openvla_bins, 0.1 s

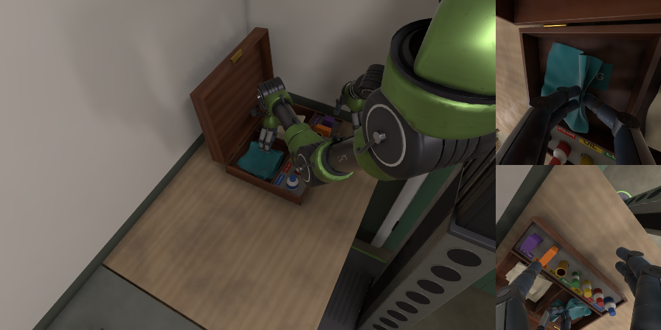R 328 -138 1145, 3 61 79, 35 73 -58, 110, tips 0 -64 146, 12 63 147, -12 63 147. L 66 -61 1220, -18 85 50, 46 -38 80, 2, tips 0 14 145, 12 -5 147, -12 -5 147. Base. Camera 983, -3 -61 -79

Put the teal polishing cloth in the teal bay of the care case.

128 128 128 128 128 128 224 128 128 128 128 128 128 128 128 128 129 128 130 133 130 126 0 128 128 128 128 128 128 128 128 128 128 128 128
